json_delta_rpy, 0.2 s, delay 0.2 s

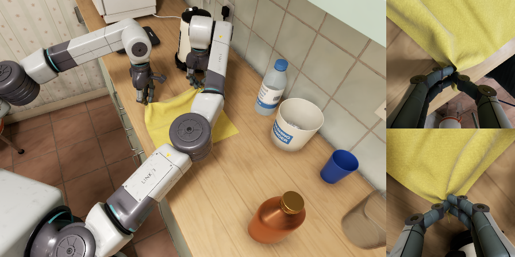R 795 -314 54, 4 1 -100, 0 100 1, 0, tips 0 -9 146, 12 2 147, -12 3 148. L 645 -164 54, 0 0 -100, -100 0 0, 0, tips 0 9 146, 12 -3 147, -12 -4 147. Camera 88 -501 700, 59 16 -79, 31 -95 3

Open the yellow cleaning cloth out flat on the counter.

{"left": {"position": {"x": 0.8, "y": -0.2, "z": 0.3}}}
